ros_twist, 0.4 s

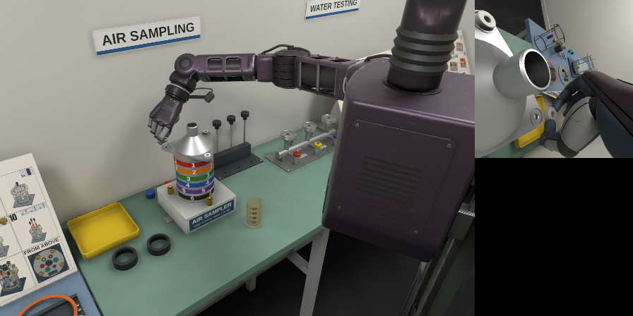R 596 -152 1013, 31 14 -94, -27 96 6, 6, tips 14 25 91, 15 50 92, 6 37 57, -8 35 51, -18 34 46. Base. Camera 47 478 1487, 39 -75 -54, -88 -47 1

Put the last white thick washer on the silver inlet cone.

twist: {linear: {x: 0.001, y: 0.000, z: -0.003}, angular: {x: 0.00, y: 0.00, z: 0.00}}
gripper: {position: 0.003}
thumb: {thumb_x: 0.000, thumb_y: 0.000, thumb_z: 0.000}
index: {index_x: 0.000, index_y: 0.000, index_z: 0.000}
middle: {middle_x: 0.000, middle_y: 0.000, middle_z: 0.000}
ring: {ring_x: 0.000, ring_y: 0.000, ring_z: 0.000}
little: {little_x: 0.000, little_y: 0.000, little_z: 0.000}
cmd_vel: {linear: {x: 0.000, y: 0.000}, angular: {z: 0.000}}
